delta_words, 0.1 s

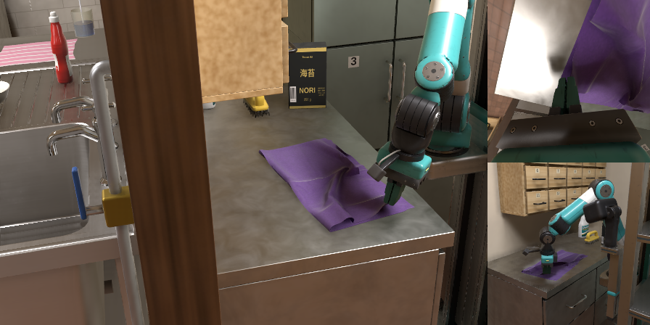R 275 648 1087, -17 98 8, -81 -19 56, 1. Camera 690, -2 46 89, 100 5 0

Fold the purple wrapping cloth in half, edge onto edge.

R right 20 down 3 away 5 tipaway 3 ccw 4 tipleft 3 close 1
